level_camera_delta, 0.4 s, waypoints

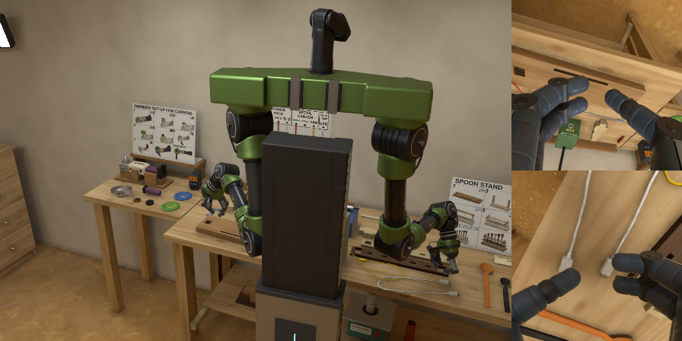R 702 1087 1450, -3 100 9, -29 -10 95, 27, tips 0 -23 130, 12 21 131, -12 21 131. L -165 943 1655, 7 95 30, -98 0 22, 15, tips 0 17 145, 12 -16 146, -12 -16 146. Base. Camera 2030, 0 42 91, 100 0 0

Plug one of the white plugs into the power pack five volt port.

R544561470495549496503t500498500i500502500m500502500 L500500500500500500501t500500500i500500500m500500500 B500500500
